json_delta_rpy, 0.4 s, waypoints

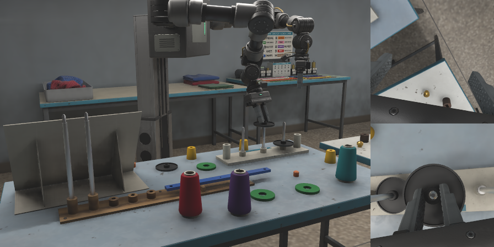R 450 -100 161, 35 -28 -89, -63 -78 0, 22. L 573 263 273, 0 0 -100, 0 100 0, 110. Camera 649 -1589 485, -34 91 -22, 94 35 -2

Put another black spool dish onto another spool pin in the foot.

{"right": {"position": {"x": 0.4, "y": 0.2, "z": -10.4}, "grip": 0.15}, "left": {"position": {"x": -0.1, "y": -0.2, "z": 0.1}, "rotation": {"roll": 0.0, "pitch": 0.0, "yaw": 0.1}}}
